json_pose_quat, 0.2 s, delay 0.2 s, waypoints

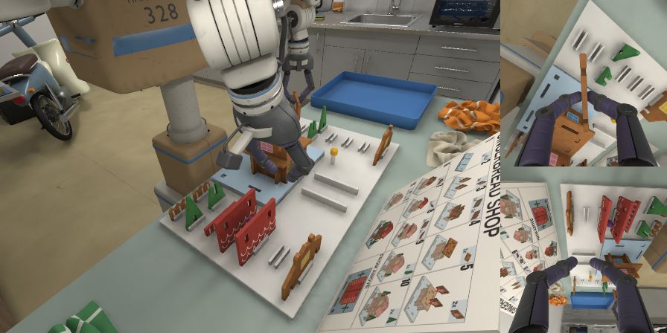R 475 -175 262, -1 34 -94, -100 0 1, 18, tips 0 -18 146, 0 17 146. L 251 259 164, 0 1 -100, 79 61 1, 2, tips 0 11 144, 0 -8 144. Base. Camera 654 -454 528, -52 60 -61, 78 62 -7
{"right": {"position": [0.475, -0.175, 0.262], "rotation": [0.119, -0.696, 0.697, 0.123], "gripper": 0.018, "thumb": [0.000, -0.018, 0.146], "index": [0.000, 0.017, 0.146]}, "left": {"position": [0.251, 0.259, 0.164], "rotation": [0.000, -0.441, -0.898, -0.005], "gripper": 0.002, "thumb": [0.000, 0.011, 0.144], "index": [0.000, -0.008, 0.144]}, "base": [0.000, 0.000, 0.000]}

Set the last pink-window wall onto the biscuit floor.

{"right": {"position": [0.474, -0.175, 0.262], "rotation": [0.118, -0.695, 0.698, 0.125], "gripper": 0.019, "thumb": [0.000, -0.017, 0.146], "index": [0.000, 0.018, 0.146]}, "left": {"position": [0.266, 0.223, 0.175], "rotation": [0.003, -0.316, -0.949, -0.005], "gripper": 0.000, "thumb": [0.000, -0.007, 0.135], "index": [0.000, 0.018, 0.128]}, "base": [0.000, -0.001, 0.000]}
